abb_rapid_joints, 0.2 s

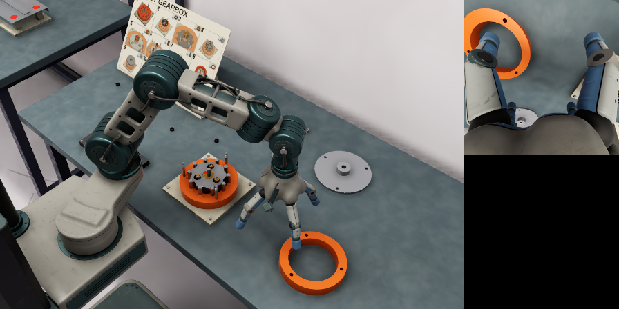R joints -20 84 26 90 0 65 -127, 398 -319 971, 0 1 -100, 45 89 0, 160, tips 0 -101 153, 101 0 153, 0 101 153, -101 0 153. Torso joints 590. Base. Camera -242 -740 1966, 52 46 -72, 67 -74 0
MoveAbsJ [-20.1,84.2,25.6,89.7,0.1,65.1,-127.4], vmax, fine, tool0;
g_MoveTo 160.4;
Set_thumb [0.0,-100.6,153.4];
Set_index [101.0,0.0,153.0];
Set_middle [0.0,101.3,153.3];
Set_ring [-101.2,0.0,153.2];
Set_torso [590.2];
Set_base [0.0,0.0,0.0];

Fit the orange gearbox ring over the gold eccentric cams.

MoveAbsJ [-13.0,79.7,31.7,82.9,-0.2,65.3,-117.3], vmax, fine, tool0;
Set_thumb [0.0,-100.9,153.2];
Set_index [101.2,0.0,153.2];
Set_middle [0.0,101.2,153.4];
Set_ring [-101.5,0.0,152.6];
Set_base [0.1,0.0,0.0];
